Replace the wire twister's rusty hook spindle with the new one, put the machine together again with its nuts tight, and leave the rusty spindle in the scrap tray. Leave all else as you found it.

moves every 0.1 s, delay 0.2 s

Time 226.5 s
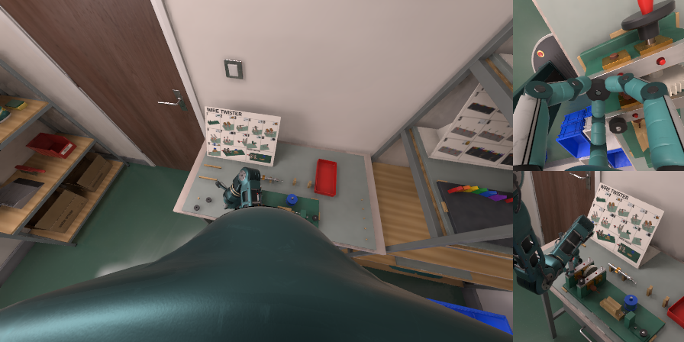C560 R477700320500600500590500545021t500481651i516509651m483510651e500648263

Rt500499500i501500500m499500500
Rt500499499i501501499m499501499
R501500500t500499499i501501499m499501499
Rt500499499i501501499m498501499
hold
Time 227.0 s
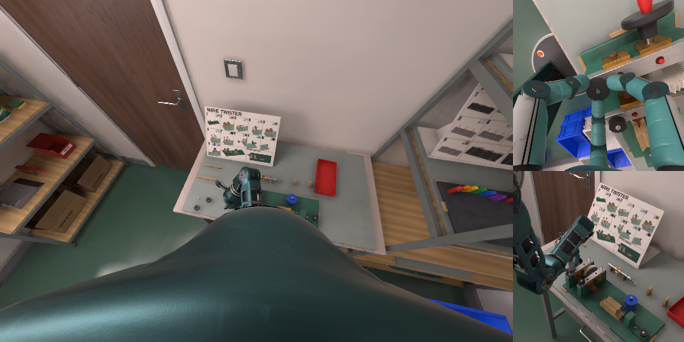C560 R477699320500600500590500544027t500478651i518510652m481511652e500648263

R500500499500503499500m499500500
R500500500500520499500
R500500500500539500500
R500500499500548500500i501500500
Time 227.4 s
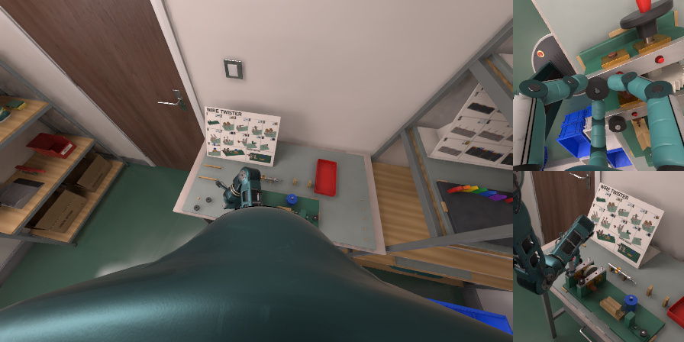C560 R477699320500600500590500543030t500477651i519511651m479512651e500648262

R500500499501549500500t500498501i503502501m499501501
R500500499501549500500m498501501
R500500500501549500500t500498501
R500500500501549500500t500498501i502501501
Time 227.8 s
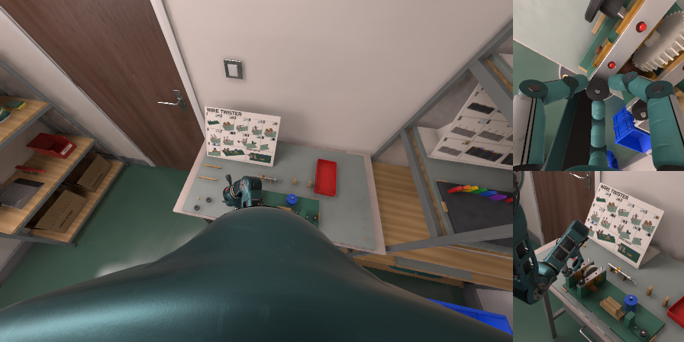C560 R477699320501600499598499480030t500476651i520511651m479512651e501649252

R500500500501546500500m499501501
R499500500501534500500
R499500500501519500500
R500500500500508500500t500499500
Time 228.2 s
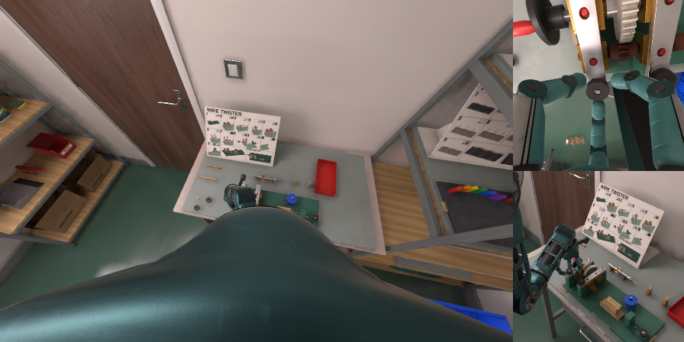C560 R477699320500600499560499420035t500474652i523513652m477513652e503649243

R500500500
hold
Rt500502500i498499500m503498500
Rt500504500i496498500m505497500
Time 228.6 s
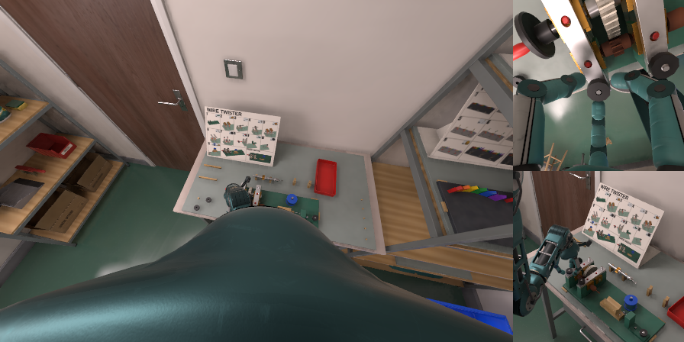C560 R477699320500600500545500411037t500473652i523513652m477513653e504649242

hold
Rt500504500i496498500m505497500
Rt500504500i496498500
Rt500502500i499500500m501499499
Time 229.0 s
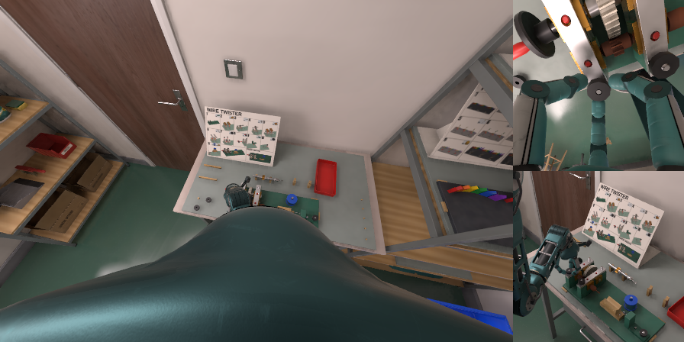C560 R477700320500600500545500411029t500477652i520511652m481511653e504649242

Rt500507497i490494495m512493494
Rt500514492i480489488m521488487
R500500500500497500500t500518491i477487486m525486485
R500499500500483500500i477487486m525486485
R500499499500467500500t500519490i475486483m527484481
